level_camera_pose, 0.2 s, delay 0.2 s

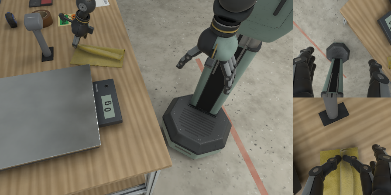R -324 620 760, -41 91 4, 8 0 100, 1, tips 0 -11 145, 23 78 145, 0 8 147, -23 78 145. L 182 399 372, 0 100 0, -87 0 49, 126, tips 0 76 145, 23 -74 147, 0 -74 147, -23 -74 147. Camera 1566, 3 81 58, 100 -4 0
R419655440459591504508500600001t500500500i500500500m500500500r500500500 L545600343500600500413500549126t500500500i500500500m500500500r500500500

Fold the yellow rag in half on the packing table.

R417661435458591504508500600000t500514494i500500499m500480490
